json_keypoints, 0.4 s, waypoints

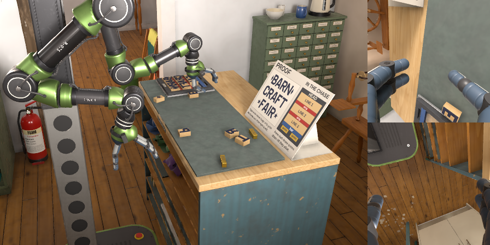R 108 -226 96, 27 -3 -96, 96 -11 27, 126, tips 0 -75 146, 12 74 147, -12 74 147. L 555 251 139, 62 4 -78, -78 -7 -62, 54, tips 0 36 145, 12 -35 147, -12 -35 146. Base. Camera -68 -1429 876, 25 85 -47, 96 -29 -1
{"right": {"points": [75.7, -221.9, 211.4, 38.1, -217.5, 76.2, 177.8, -234.0, 115.6], "thumb": [0.0, -74.9, 145.6], "index": [11.5, 73.7, 146.7], "middle": [-11.5, 73.7, 146.7]}, "left": {"points": [480.4, 247.0, 232.3, 526.3, 248.7, 115.4, 584.0, 253.8, 161.6], "thumb": [0.0, 36.0, 145.0], "index": [11.5, -35.3, 146.8], "middle": [-11.5, -35.0, 146.3]}, "base": [0.0, 0.0, 0.000]}

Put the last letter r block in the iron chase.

{"right": {"points": [75.5, -221.8, 211.5, 37.8, -217.4, 76.2, 177.5, -233.9, 115.6], "index": [11.5, 73.6, 146.8], "middle": [-11.5, 73.6, 146.8]}, "left": {"points": [478.4, 188.8, 232.3, 526.2, 203.7, 117.0, 573.4, 160.1, 155.1], "thumb": [0.0, 35.9, 145.0], "index": [11.5, -35.5, 146.9], "middle": [-11.5, -34.7, 146.4]}}
